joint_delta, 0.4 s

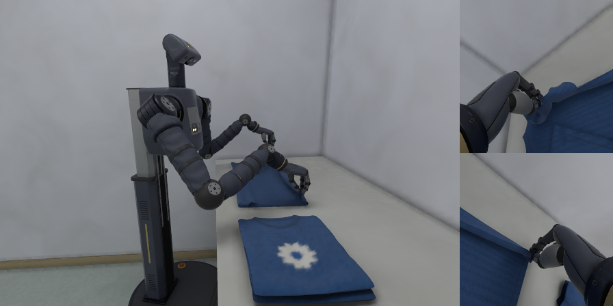R joints 39 20 -56 104 6 -71 49, 574 -15 68, 25 6 -97, 94 23 26, 0, tips 18 39 125, 22 52 126, 8 49 126, -13 47 121, -27 49 110. L joints -10 30 33 133 30 -81 12, 428 444 148, 25 8 -97, -93 -27 -26, 0, tips 15 -41 124, 22 -54 127, 5 -50 125, -12 -47 121, -27 -49 110. Torso joints 713. Base. Camera 483 -986 447, -20 95 -23, 98 21 -2

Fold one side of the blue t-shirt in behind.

R460522492540445518524500t503538479i497476488m497489493r500500500l500500500 L394394521582413558514500t505462479i497525488m500510495r500500500l500500500 B500500500
